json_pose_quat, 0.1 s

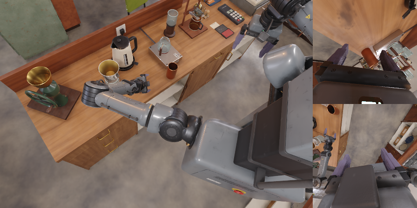R 384 77 681, 0 0 -100, 0 -100 0, 94. L 432 489 101, 67 -14 -73, 71 41 57, 94. Base. Camera -209 278 1206, 42 8 -90, 34 -94 8
{"right": {"position": [0.384, 0.077, 0.681], "rotation": [0.000, -1.000, 0.000, 0.000], "gripper": 0.094}, "left": {"position": [0.432, 0.489, 0.101], "rotation": [0.341, 0.524, 0.768, 0.140], "gripper": 0.094}, "base": [0.000, 0.000, 0.000]}

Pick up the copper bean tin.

{"right": {"position": [0.384, 0.077, 0.682]}, "left": {"position": [0.438, 0.488, 0.096], "rotation": [0.357, 0.577, 0.702, 0.215]}}
